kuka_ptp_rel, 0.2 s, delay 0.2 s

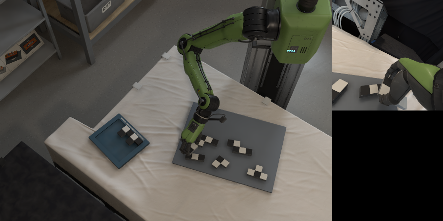R joints -24 45 121 -66 73, 392 -385 76, 17 -2 -99, 75 -64 14, 50, tips 14 12 124, 23 77 125, 6 77 125, -10 43 56. Torso joints 706. Base. Camera 1218 -415 1753, -51 -5 -86, -6 100 -1

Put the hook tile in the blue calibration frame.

PTP_REL {A1 4.33, A2 0.37, A3 -5.65, A4 -1.81, A5 2.13}
GRIP(35.1)
